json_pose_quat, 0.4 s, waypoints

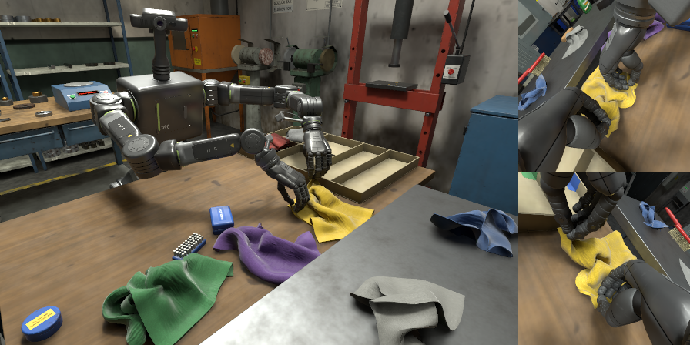R 688 20 815, 4 2 -100, 88 47 4, 1, tips 17 47 118, 20 61 123, 4 65 123, -13 67 122, -27 69 110. L 669 137 862, 5 -5 -100, -76 64 -7, 0, tips 15 -50 120, 19 -56 125, 4 -55 124, -13 -51 122, -28 -53 109. Base. Camera 1161 -597 1272, -64 65 -42, 72 70 -2
{"right": {"position": [0.688, 0.020, 0.815], "rotation": [0.011, 0.515, 0.857, 0.017], "gripper": 0.001, "thumb": [0.017, 0.047, 0.118], "index": [0.020, 0.061, 0.123], "middle": [0.004, 0.065, 0.123], "ring": [-0.013, 0.067, 0.122], "little": [-0.027, 0.069, 0.110]}, "left": {"position": [0.669, 0.137, 0.862], "rotation": [0.011, -0.422, 0.906, -0.031], "gripper": 0.000, "thumb": [0.015, -0.050, 0.120], "index": [0.019, -0.056, 0.125], "middle": [0.004, -0.055, 0.124], "ring": [-0.013, -0.051, 0.122], "little": [-0.028, -0.053, 0.109]}, "base": [0.000, 0.000, 0.000]}

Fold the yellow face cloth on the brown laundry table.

{"right": {"position": [0.690, 0.021, 0.815], "gripper": 0.000, "thumb": [0.018, 0.058, 0.114], "index": [0.021, 0.050, 0.120], "middle": [0.004, 0.057, 0.123], "ring": [-0.013, 0.060, 0.122], "little": [-0.027, 0.063, 0.110]}, "left": {"position": [0.669, 0.138, 0.862], "thumb": [0.018, -0.068, 0.111], "index": [0.020, -0.041, 0.118], "middle": [0.004, -0.048, 0.121], "ring": [-0.013, -0.052, 0.122]}}
